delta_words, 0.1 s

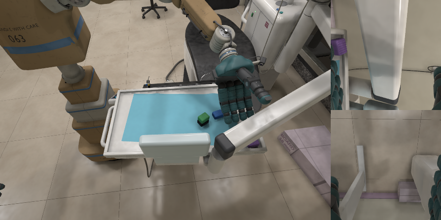R -798 636 93, 0 100 0, 100 0 9, 156, tips 0 -96 181, 43 93 184, 14 93 184, -14 93 184, -43 93 184. L 216 464 323, 19 31 -93, 5 -95 -31, 156, tips 0 96 180, 43 -94 184, 14 -94 184, -14 -94 184, -43 -94 184. Camera 1450, -8 81 58, 99 10 0

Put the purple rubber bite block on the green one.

R right 0 L right 1 down 2 near 10 tipaway 0t500500500i500500500m500500500r500500500l500500500
